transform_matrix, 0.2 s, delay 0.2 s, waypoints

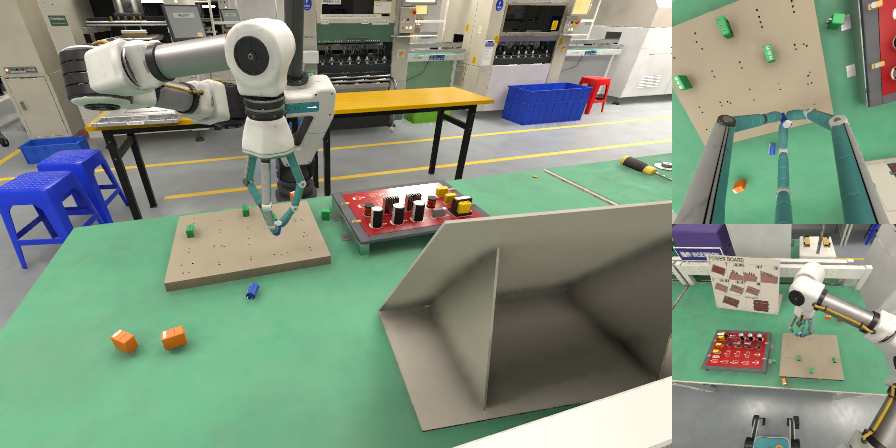R 637 -160 64, -7 0 -100, 75 66 -5, 10, tips 0 -11 199, 11 5 199, -11 5 199. Base. Camera 1189 -218 398, -81 26 -53, 30 95 0
matrix: -0.663 0.746 -0.067 0.637 0.748 0.664 -0.005 -0.160 0.041 -0.053 -0.998 0.064; gripper: 0.010; thumb: 0.000 -0.011 0.199; index: 0.011 0.005 0.199; middle: -0.011 0.005 0.199
base: 0.000 0.000 0.000

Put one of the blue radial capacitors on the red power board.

matrix: -0.986 0.097 -0.133 0.601 0.097 0.995 0.002 -0.099 0.133 -0.011 -0.991 0.066; gripper: 0.000; index: 0.003 0.004 0.196; middle: -0.003 0.004 0.197
base: 0.000 0.001 0.000
